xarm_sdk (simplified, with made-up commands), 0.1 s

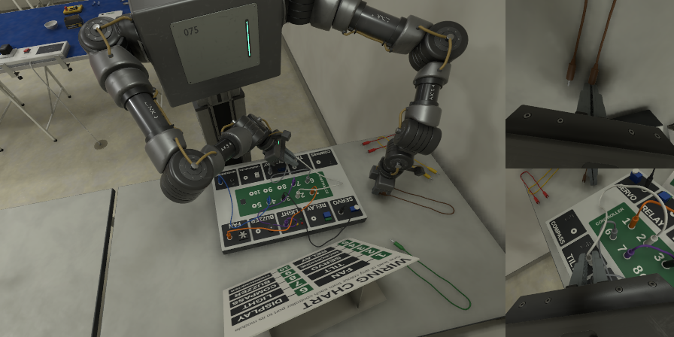R 299 157 80, 33 61 -72, 88 -48 0, 11. L 483 385 14, -1 1 -100, 74 -67 -1, 2. Base. Camera 774 -129 831, -55 15 -82, 36 93 -6
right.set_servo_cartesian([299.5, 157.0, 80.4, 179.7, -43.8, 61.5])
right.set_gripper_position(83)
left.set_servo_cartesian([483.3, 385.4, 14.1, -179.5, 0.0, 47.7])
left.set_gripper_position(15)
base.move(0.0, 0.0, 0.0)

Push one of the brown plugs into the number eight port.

right.set_servo_cartesian([299.6, 157.1, 74.5, 179.7, -43.7, 61.5])
right.set_gripper_position(0)
left.set_servo_cartesian([483.3, 385.3, 14.2, -179.5, 0.0, 47.7])
left.set_gripper_position(0)
base.move(0.1, 0.0, 0.0)
